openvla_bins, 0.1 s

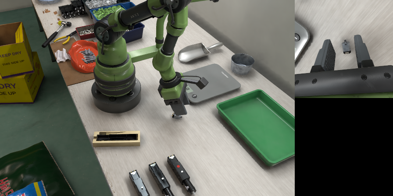R 112 28 926, 37 75 54, -27 65 -71, 38. Camera 696, -1 -74 -67

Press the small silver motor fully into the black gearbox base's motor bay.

128 128 128 128 128 128 104
